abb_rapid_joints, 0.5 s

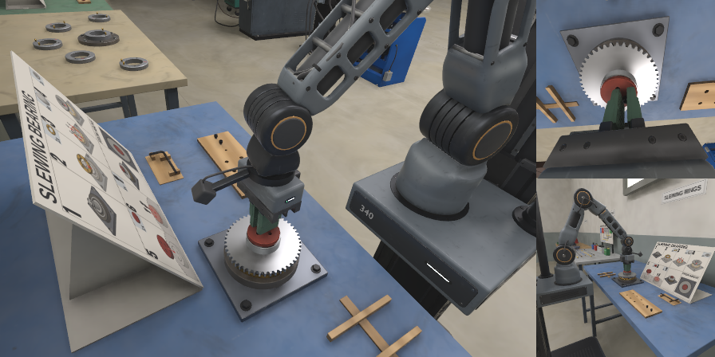R joints 11 17 122 -1 41 -14, 427 -76 93, 1 -1 -100, 5 -100 1, 9. Torso joints 505. Base. Camera 652 214 482, -47 -61 -63, -83 55 8
MoveAbsJ [11.5,16.5,122.0,-0.7,41.1,-13.6], vmax, fine, tool0;
g_MoveTo 8.7;
Set_torso [505.0];
Set_base [0.0,0.0,0.0];

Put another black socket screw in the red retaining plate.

MoveAbsJ [11.5,15.9,121.9,-0.7,41.8,-14.0], vmax, fine, tool0;
g_MoveTo 15.7;
Set_base [-0.1,0.0,0.0];
